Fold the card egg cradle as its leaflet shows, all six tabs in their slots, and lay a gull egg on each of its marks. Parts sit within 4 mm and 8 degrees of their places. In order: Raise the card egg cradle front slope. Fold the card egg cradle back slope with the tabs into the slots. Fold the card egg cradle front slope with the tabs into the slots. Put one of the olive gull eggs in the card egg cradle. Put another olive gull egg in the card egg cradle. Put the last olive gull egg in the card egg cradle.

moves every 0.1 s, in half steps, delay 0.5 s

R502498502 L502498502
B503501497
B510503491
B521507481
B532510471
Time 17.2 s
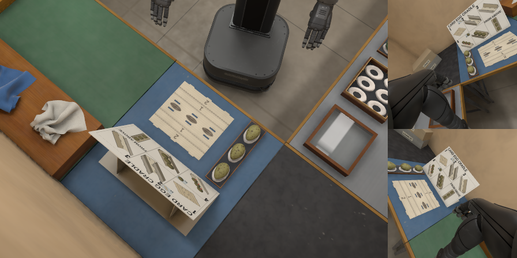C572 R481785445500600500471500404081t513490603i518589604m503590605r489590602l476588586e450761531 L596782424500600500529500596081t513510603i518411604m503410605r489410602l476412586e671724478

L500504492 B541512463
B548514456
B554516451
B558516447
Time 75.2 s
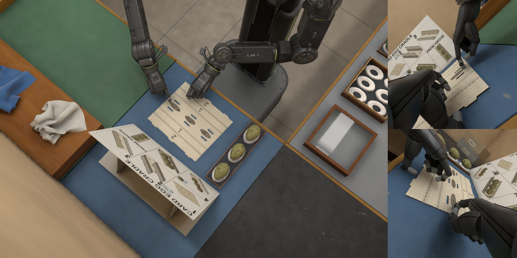C572 R471858405501600498542498409000t528566579i524592602m505534554r492532549l482531546e450777489 L503858402480595476561531573027t513488591i513434592m505464563r491466555l482467550e602819431

hold
L498504494
Lt501499500
L500504496
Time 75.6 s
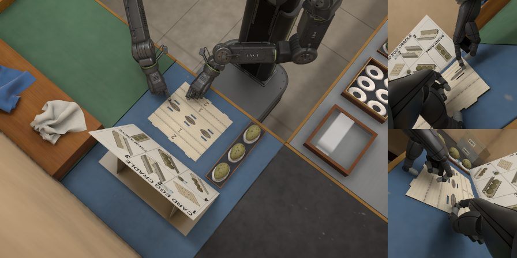C572 R471858405501600498542498409000t528566579i524592602m505534554r492532549l482531546e450777489 L502858401480595476561531573027t513488591i513434592m505464563r491466555l482467550e601819431

hold
Ri501490503
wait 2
L496504496
L494504494
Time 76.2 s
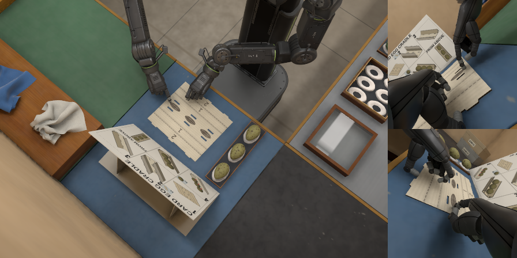C572 R471858405501600498542498409000t528566579i524592602m505534554r492532549l482531546e450777489 L502858401481595476561531573027t513489591i513434592m505464563r491466555l482467550e601819430

hold
L494504494t501498500
L494502494
Ri501489503
L494500496t501497499
L496500496t502497499
Ri502490503 L496498496t502496499
Ri502490503 L496496496
L496494496
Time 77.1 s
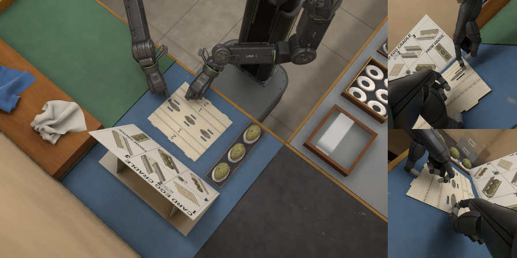C572 R471858405501600498542498409000t528566579i524592602m505534554r492532549l482531546e450777489 L502858400481595476561530573028t512489591i513434592m505464563r491466555l482467550e600819430

Lt503496499
L498494498
Ri503490503 L498496498
Lt503496498
hold
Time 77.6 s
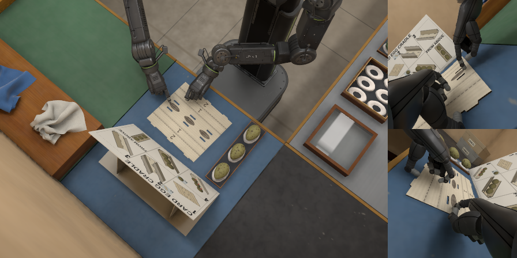C572 R471858405501600498542498409000t528566579i523592602m505534554r492532549l482531546e450777489 L502858400481595476561531573028t512489591i513434592m505464563r491466555l482467550e600819430

Lt503496498
hold
Ri503491503
L496496498
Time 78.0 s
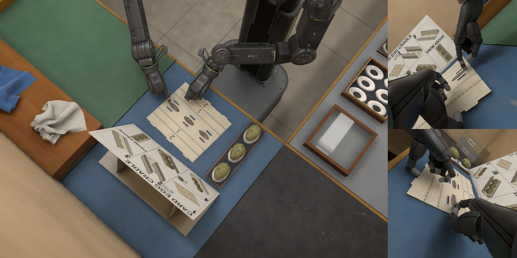C572 R471858405501600498542498409000t528566579i523592602m505534554r492532549l482531546e450777489 L502857400480595476561531573027t512489591i513434592m505464563r491466555l482467550e600819430

Ri503491502
Ri504492502 L496492498
L496490498t502498499
Ri504491502 L496488498t502498499
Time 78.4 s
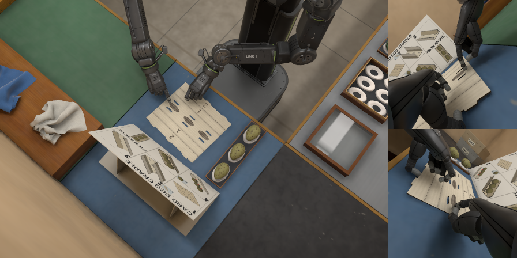C572 R471858405501600498542498409000t528566579i524592602m505534554r492532549l482531546e450777489 L502857400480595476561531573026t513487590i513434592m505464563r491466555l482467550e600819430

L496488498
L496488498
L498488496t502499499
L498488496t501499499
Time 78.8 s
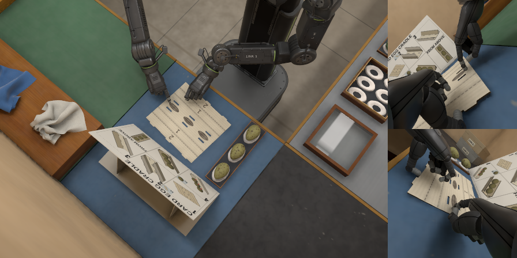C572 R471858405501600498542498409000t528566579i524592602m505534554r492532549l482531546e450777489 L501857400480595476561531573026t514487590i513434592m505464563r491466555l482467550e600819430

L500488498t498502501
Ri502491503 L500488498
L500488498
L498488498
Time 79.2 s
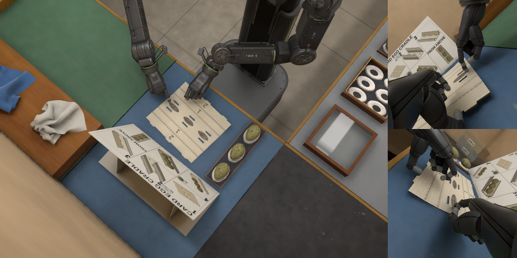C572 R471858405501600498542498409000t528566579i525592602m505534554r492532549l482531546e450777489 L501855400480595476561531573025t515486590i513434592m505464563r491466555l482467550e600819430

Ri502491503 L498486498e496500490
Ri501491503 L498486498
L498486496
hold
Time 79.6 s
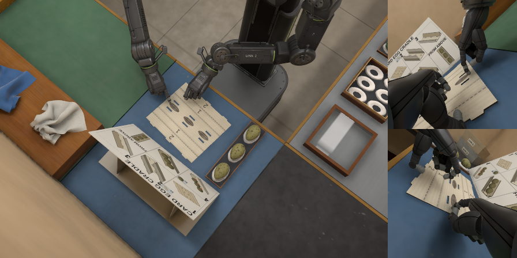C572 R471858405501600498542498409000t528566579i525592602m505534554r492532549l482531546e450777489 L500853399480595476561531573026t513488591i513434592m505464563r491466555l482467550e600819430

L500492498
hold
L502498500
Ri501491502
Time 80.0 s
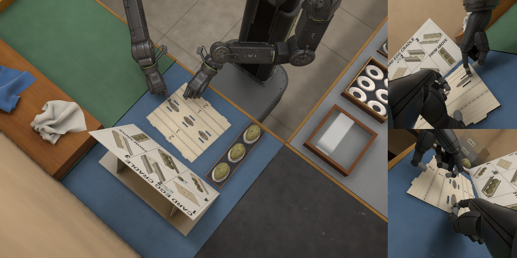C572 R471858405501600498542498409000t528566579i525592602m505534554r492532549l482531546e450777489 L500851399480595476561531573027t513488591i513434592m505464563r491466555l482467550e599819428

hold
R504508504 L506500500t500503500i500497500
R504500504 L530500499498502502500t499508505i499492505
R504490504 L558498501494506506500
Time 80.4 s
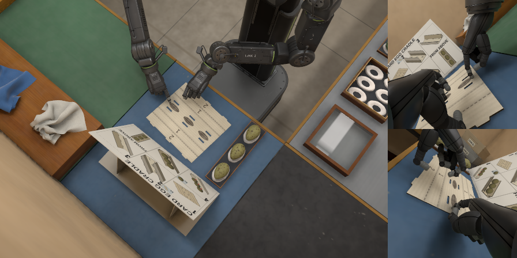C572 R471858405501600498542498409000t528566579i524592602m505534554r492532549l482531546e450777489 L500850399480595476561531573027t513488591i513434592m505464563r491466555l482467550e599819428

R504480504 L580496502492508508500i500495504
R506472498i500492502 L592494506490510510500t500502502
R513474479502490502500i500498501 L596494508492510510500
R522482457500478502500i499505499 L598494511490510510500
R531492439500470500500i499508498 L596496506492510510500e609462489
R535498430500466500500i499507498 L592500504490508508500e599460489
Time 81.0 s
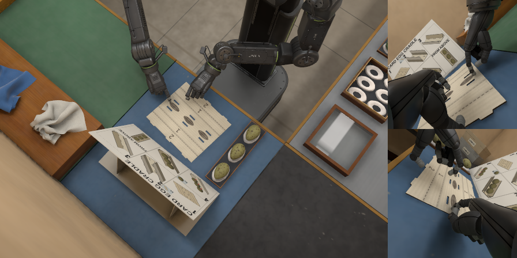C572 R471857405501600499542499409000t528566579i526587603m505534554r492532549l482531546e449776490 L506850398478594474562534571038t512495595i512426597m505464563r491466555l482467550e607818428

R537498428500464500500 L566510501494506506500e568468491
R539496428500464500500 L540524502496504504500
R537494430500464500500 L516530499
R535496434498466500500 L504534498
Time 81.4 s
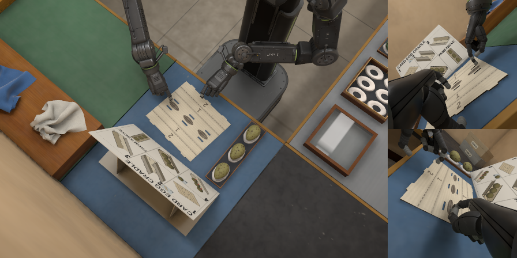C572 R473854402500600500548500412000t528566579i525587604m505534554r492532549l482531546e450775487 L518849400473592471564540566039t512496596i513425597m505464563r491466555l482467550e619816428

R526508451498474500500 L500534498
R517520473 L500534498
R508522490 L502534500
R502520498 L502532502
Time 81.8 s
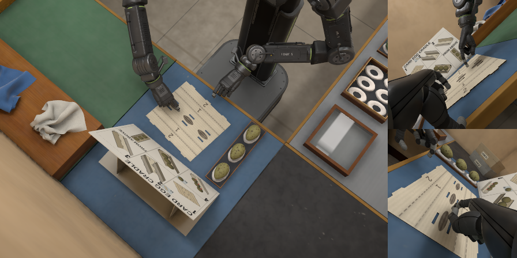C572 R478854391500600501563500423000t528566579i524592602m505534554r492532549l482531546e455778476 L528851400469590470564544563039t512496597i513425597m505464563r491466555l482467550e631811427

R502514502 L502524502
R500512502
hold
hold
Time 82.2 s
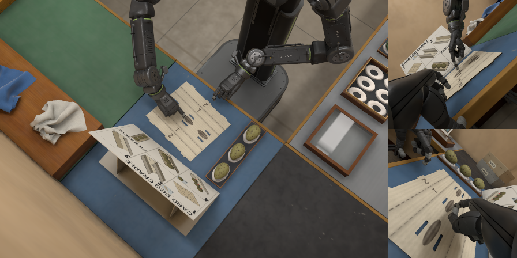C572 R482856383500600500573500432000t528566579i524592602m505534554r492532549l482531546e463781465 L528857399469590469564544563039t512496597i513425597m505464563r491466555l482467550e631811428

hold
hold
hold
Ri499499501
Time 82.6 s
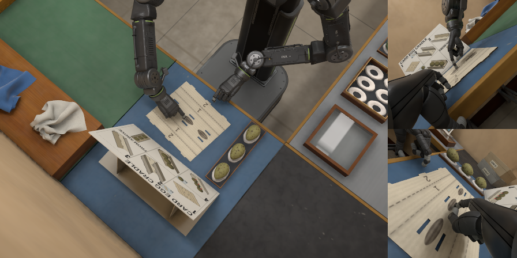C572 R482857383501600500573499432000t528566579i525593602m505534554r492532549l482531546e465783464 L528860399469590469564544563039t512496597i513425597m505464563r491466555l482467550e630811429

Ri499498501 L498498500
hold
Ri499499500
Ri499499500
Ri499498500
Ri499498501
hold
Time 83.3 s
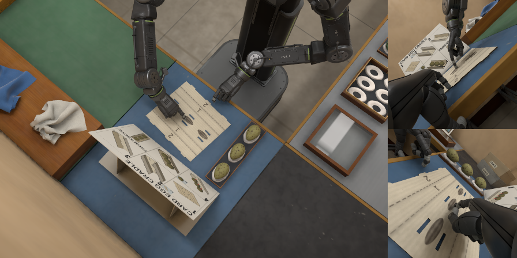C572 R482857383501600499573499432000t528566579i524593602m505534554r492532549l482531546e465783464 L528860399469590469564544563039t512496597i513425597m505464563r491466555l482467550e630811429

Ri499497501
R504504504
R510504508
R515504517i499497501e488494509
R523504525i500497502
R526504533
R530504539
R530504541i502496501
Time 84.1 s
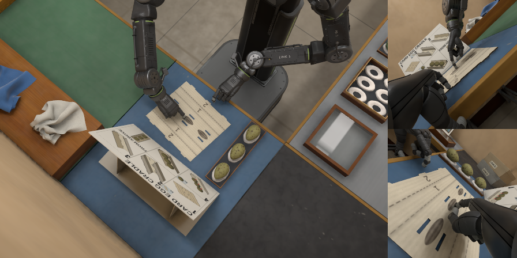C572 R482858383501600499573499432000t528566579i524593601m505534554r492532549l482531546e465783464 L528860399469590469564544563039t512496597i513425597m505464563r491466555l482467550e630811429

R532504542
R532506540i503496501
R534506538
R536506538i503495502
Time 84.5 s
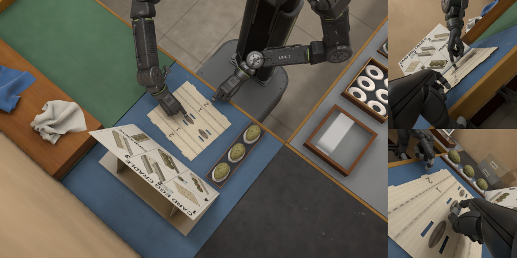C572 R485858386501600499573499432000t528566579i522593602m505534554r492532549l482531546e461782468 L528860399469590469564544563039t512496597i513425597m505464563r491466555l482467550e630812429

R536506538
R528504533
R521504527i503494502e492492506
R513504519
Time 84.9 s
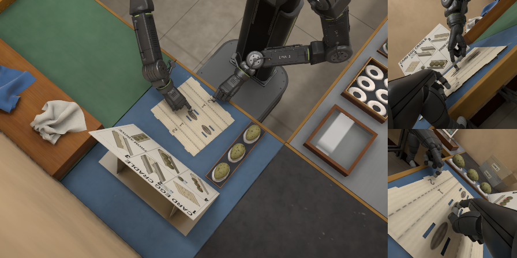C572 R489858391501600499573499432000t528566579i523593601m505534554r492532549l482531546e459781471 L528860399469590469564544563039t512496597i513425597m505464563r491466555l482467550e630812429

R507504512
hold
Ri501494502
hold
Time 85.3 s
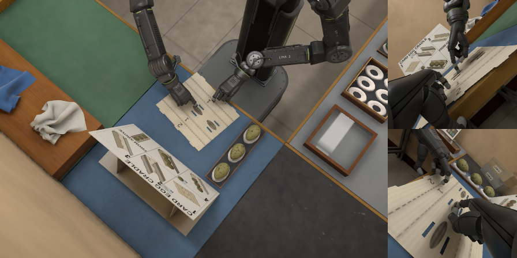C572 R494858397501600499573498432000t528566579i524593602m505534554r492532549l482531546e457781475 L528860399469590469564544563039t512496597i513425597m505464563r491466555l482467550e630812429

Ri500494502
hold
R508504510
R513504517
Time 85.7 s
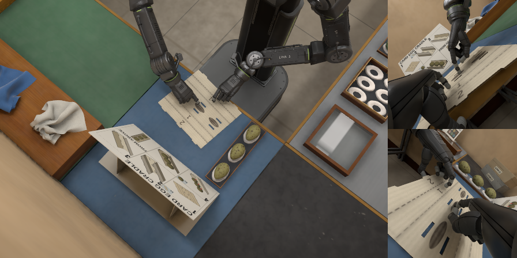C572 R495858398501600499573498432000t528566579i525593602m505534554r492532549l482531546e456780475 L528860399469590469564544563039t512496597i513425597m505464563r491466555l482467550e630812429

R517504521i500493502
R517504523
R517504523
R513504523i501495501
R509496518
R502488510
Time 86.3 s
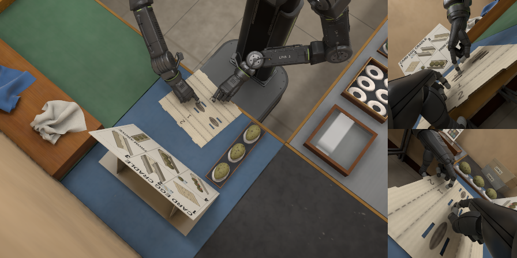C572 R497857399501600499573498432000t528566579i524592602m505534554r492532549l482531546e456780476 L528860399469590469564544563039t512496597i513425597m505464563r491466555l482467550e630812429

R490486500i501496502
R480490489i500499501
R482496489i499504499
R488502491i499505498
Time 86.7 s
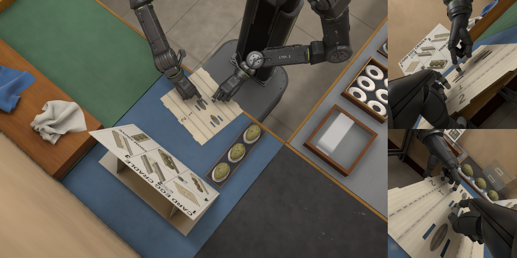C572 R499857402501600499573499432000t528566579i524591602m505534554r492532549l482531546e455780477 L528860399469590469564544563039t512496597i513425597m505464563r491466555l482467550e630812429

R496506496
R498508498
R500508500
R500508500
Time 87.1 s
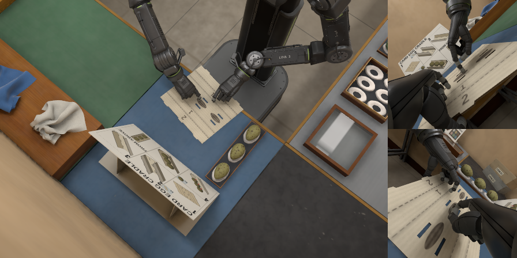C572 R497856402500600500573500432000t528566579i525587604m505534554r492532549l482531546e454779478 L528860399469590469564544563039t512496597i513425597m505464563r491466555l482467550e630812429

hold
hold
Ri500499501
hold
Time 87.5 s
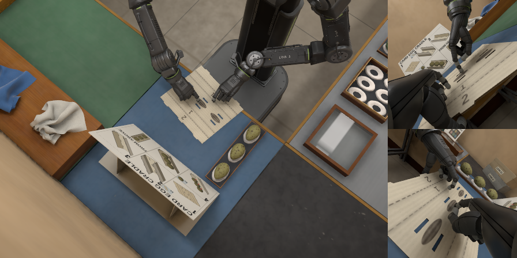C572 R496857401500600500573500432000t528566579i524592602m505534554r492532549l482531546e455779477 L528860399469590469564544563039t512496597i513425597m505464563r491466555l482467550e630812429

R502502502
hold
hold
L500498500
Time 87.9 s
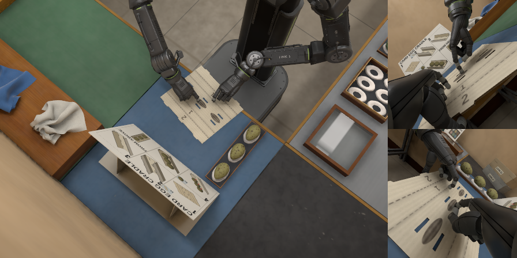C572 R496857401501600499573499432000t528566579i524593602m505534554r492532549l482531546e455780477 L528860399469590469564544563039t512496597i513425597m505464563r491466555l482467550e630812429

L498496498
R502504500 L498492498
R500506500 L498490498
L500488500
R500504502 L500486500
R502502502 L502480500
R502500502 L502476500
R500498502 L500470500
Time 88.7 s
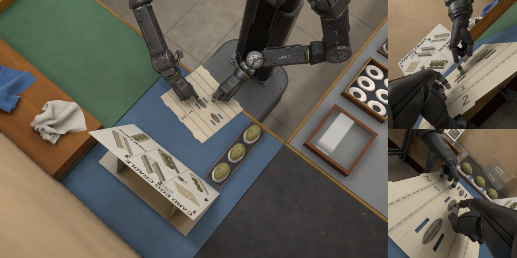C572 R496857401501600499573499432000t528566579i524593602m505534554r492532549l482531546e455780477 L527860399469590469564544563039t512496597i513425597m505464563r491466555l482467550e630812428

R500496502 L498468500
R500494502 L498466500
R500492500 L498466498
R500492500 L496468496e501496484
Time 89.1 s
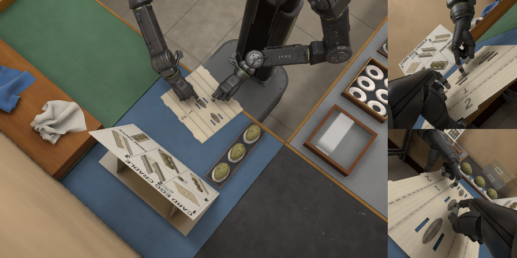C572 R496858401501600499573499432000t528566579i524593602m505534554r492532549l482531546e455780477 L527858399469590469565544563039t513496597i513425597m505464563r491466555l482467550e630811428

R498492500 L496468494e499498482
R498492502i499498500 L496468496e497498482
R498492502 L494466496
R498492502i499496501 L494464496t500498499
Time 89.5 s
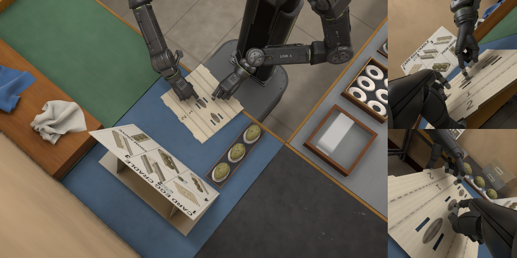C572 R496857401501600499573499432000t528566579i524593602m505534554r492532549l482531546e455779477 L527853398469590469564544563039t513496597i513425597m505464563r491466555l482467550e631811427

R498494500 L492468496
Ri500496501 L494476498
hold
L500492500
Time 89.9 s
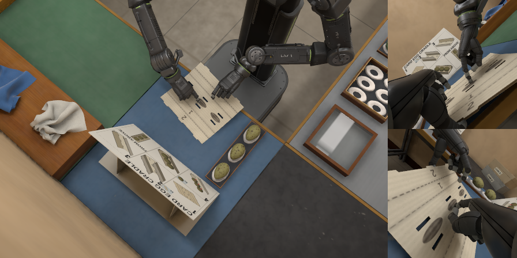C572 R495855400501600499573499432000t528566579i524594601m505534554r492532549l482531546e455779477 L526849398469590469564544563040t512497597i513425597m505464563r491466555l482467550e631811425

hold
Ri499493503 Lt501498500
hold
Ri499495502 L500496500
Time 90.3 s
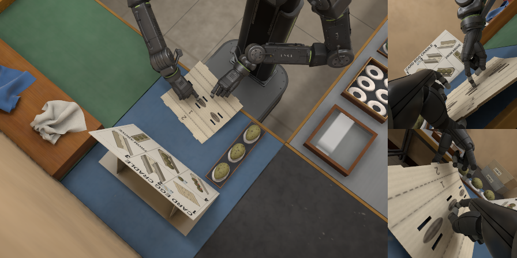C572 R495854400501600499573499432000t528566579i524594601m505534554r492532549l482531546e454778477 L525844397469590469564544563039t512496596i513425597m505464563r491466555l482467550e630811423

R498500502i499495502 L496490500
R498498502 L494482498
R496496502 L490474496
R496496500i500495502 L490468494
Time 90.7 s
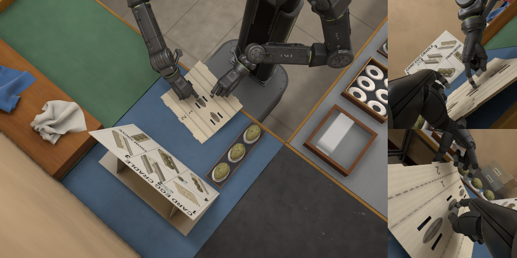C572 R495854400501600499573499432000t528566579i524594601m505534554r492532549l482531546e454778477 L525843397468590469564544562039t513496596i513425597m505464563r491466555l482467550e630811423

R496496500 L488468489t500498500
R496496500 L486468489t499498500
R496494500 L487470487
R496494500 L485472487
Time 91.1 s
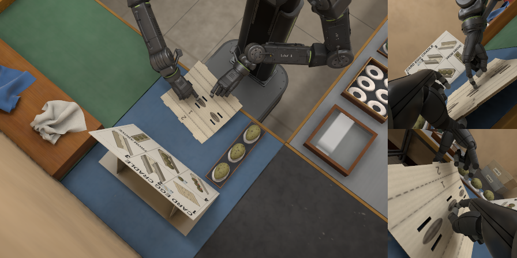C572 R495853400501600499573499432000t528566579i524593602m505534554r492532549l482531546e454778477 L525842396468590469564544563039t513496596i513425597m505464563r491466555l482467550e629811423

R496494500 L483472487t500498499
R498494500i500494502 L483474487
R498496500 L483472487
R498496500i501494502 L483474485t501498499
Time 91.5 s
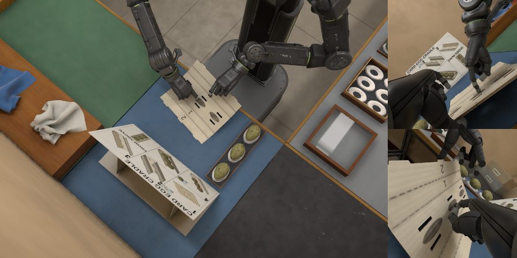C572 R494852400501600499573498432000t528566579i524593602m505534554r492532549l482531546e454777477 L523838395469590469564544563039t512496597i513425597m505464563r491466555l482467550e628811421

R498498500 L483474485
R498498500 L483476485
R498500500i502495502 L488482491
hold
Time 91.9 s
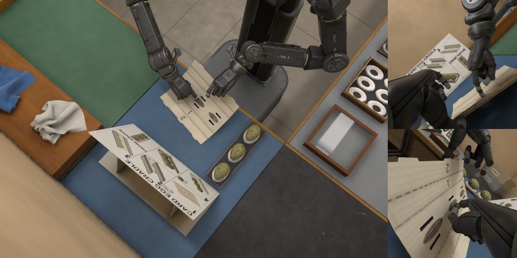C572 R494850399501600499573498432000t528566579i523593602m505534554r492532549l482531546e453776477 L520834393468590469564544563039t512496596i513425597m505464563r491466555l482467550e625812419

hold
Ri502495501 L500496500
Ri503496501 Lt501498500
Ri503496501
